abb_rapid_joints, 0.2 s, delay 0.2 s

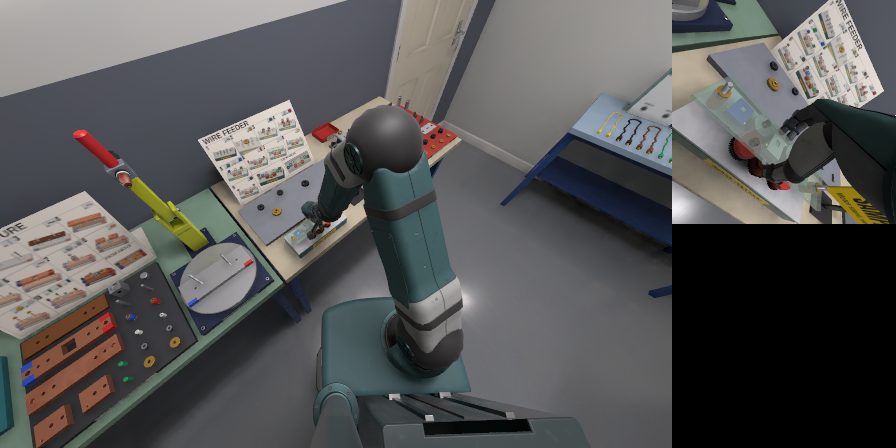R joints -29 33 127 -18 -15, 487 239 84, 10 -13 -99, 76 65 0, 53, tips 15 12 124, 22 79 125, 4 80 125. Torso joints 716. Base. Head -2 57. Camera 10 171 804, 54 -1 -84, -3 -100 0
MoveAbsJ [-28.5,33.2,126.6,-17.6,-15.3], vmax, fine, tool0;
g_MoveTo 52.7;
Set_thumb [15.2,11.8,124.3];
Set_index [21.5,79.2,125.2];
Set_middle [3.9,79.9,125.0];
Set_torso [715.5];
Set_base [0.0,0.0,0.0];
Set_head [-1.5,57.3];

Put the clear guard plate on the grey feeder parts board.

MoveAbsJ [-28.5,32.1,126.8,-16.7,-15.3], vmax, fine, tool0;
g_MoveTo 37.7;
Set_thumb [16.3,31.5,121.4];
Set_index [21.1,66.6,123.3];
Set_middle [4.0,73.4,123.9];
Set_base [-0.1,0.0,0.0];
